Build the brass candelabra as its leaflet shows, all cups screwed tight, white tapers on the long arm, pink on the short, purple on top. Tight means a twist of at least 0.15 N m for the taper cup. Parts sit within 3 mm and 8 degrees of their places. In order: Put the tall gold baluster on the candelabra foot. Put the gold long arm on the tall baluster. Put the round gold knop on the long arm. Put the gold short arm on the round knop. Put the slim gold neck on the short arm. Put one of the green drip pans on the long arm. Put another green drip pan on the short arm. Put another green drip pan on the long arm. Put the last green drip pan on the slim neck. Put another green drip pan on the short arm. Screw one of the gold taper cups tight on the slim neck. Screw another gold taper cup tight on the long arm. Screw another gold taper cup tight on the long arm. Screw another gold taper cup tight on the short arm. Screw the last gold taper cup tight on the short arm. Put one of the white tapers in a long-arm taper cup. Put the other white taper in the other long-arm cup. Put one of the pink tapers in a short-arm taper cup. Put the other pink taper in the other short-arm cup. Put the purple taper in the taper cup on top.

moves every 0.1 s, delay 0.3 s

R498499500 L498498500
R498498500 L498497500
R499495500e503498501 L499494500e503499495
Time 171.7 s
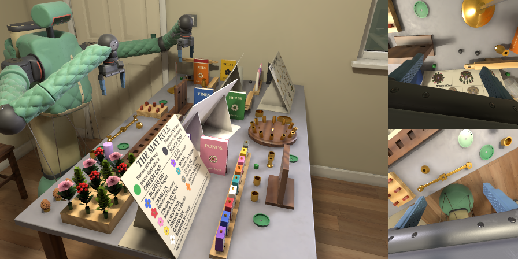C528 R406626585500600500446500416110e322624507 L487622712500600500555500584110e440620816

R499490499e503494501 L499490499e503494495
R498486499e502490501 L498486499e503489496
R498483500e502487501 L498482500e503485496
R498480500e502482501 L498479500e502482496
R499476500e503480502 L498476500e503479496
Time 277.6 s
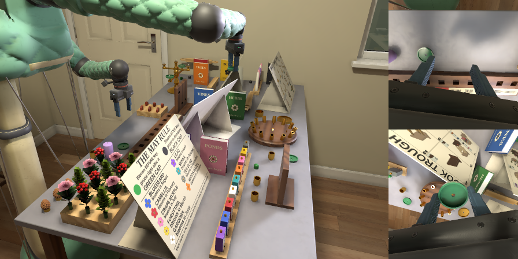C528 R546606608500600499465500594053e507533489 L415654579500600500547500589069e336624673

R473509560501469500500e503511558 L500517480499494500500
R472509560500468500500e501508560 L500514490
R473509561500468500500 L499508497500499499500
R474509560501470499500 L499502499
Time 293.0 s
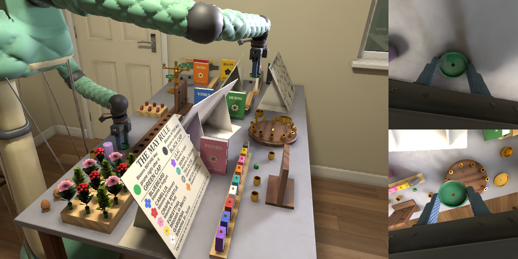C528 R568606587501600499532500595052e504531480 L416685557500600500529500596054e333634652

R455497557501470500500e508507542
R456498557500470500500e508505548
R457498557500470500500
R457499557500469500500
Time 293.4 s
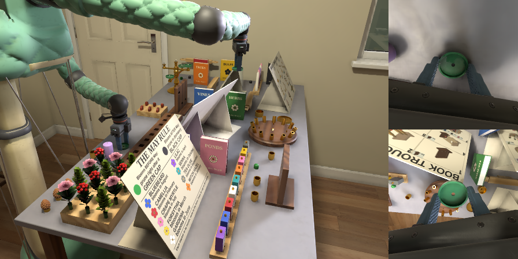C528 R551606612500600500489500599052e508535494 L416685557500600500529500596054e333634652

R458499555500470500500
R457498556500470500500
R457497557500470500500
R457497558501471500500
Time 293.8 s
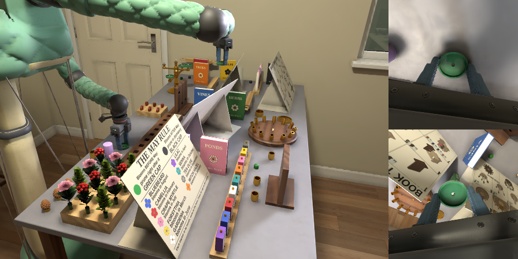C528 R534606636500600500448501585052e510537513 L416685557500600500529500596054e333634652

R456498558501471500500
R455499558500471500500e491503562
R456499557500472500500e489501563
R457498556501473500500
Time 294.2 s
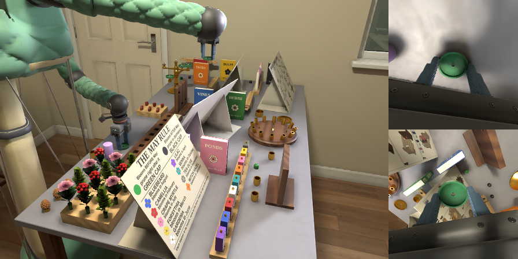C528 R515606663500600500414500551052e509540540 L416685557500600500529500596054e333634652

R456498555501473500500
R454497558501473500500
R455499556500475499500
R456502556500476499500
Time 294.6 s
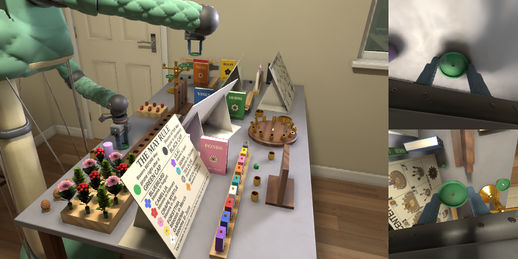C528 R500606684500600500402500518052e506540558 L416685557500600500529500596054e333634651

R456505557500476500500
R457508557501477500500
R457511555501478500500
R458515552501480500500
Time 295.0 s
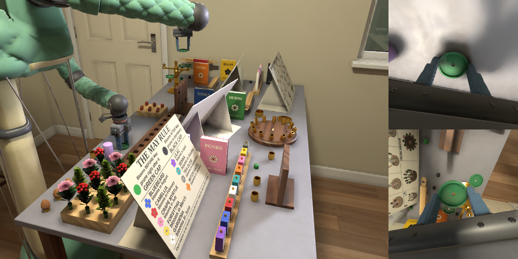C528 R479607711500600500403500475052e493540590 L416685557500600500529500596054e333634651

R461520548501482500500
R468526539501484499500
R476531529500487499500
R486529518501491499500
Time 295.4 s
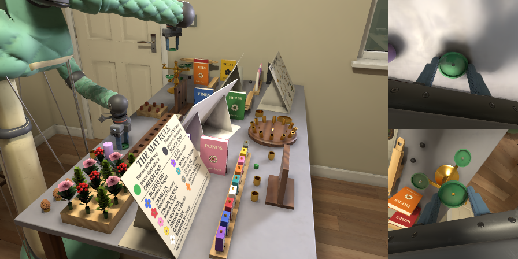C528 R464612732500600500414499450052e482541607 L416685557500600500529500596054e333634651

R494524509501494500500
R499516502501496500500
R500508499
hold
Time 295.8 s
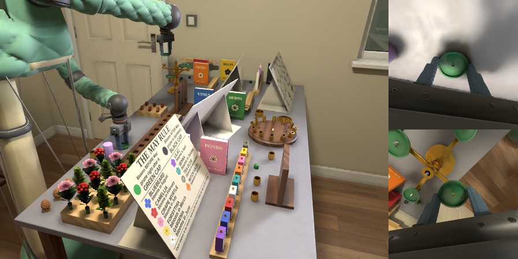C528 R453625746500600500426500433052e466547622 L416685557500600500529500596054e334634651

hold
hold
hold
hold
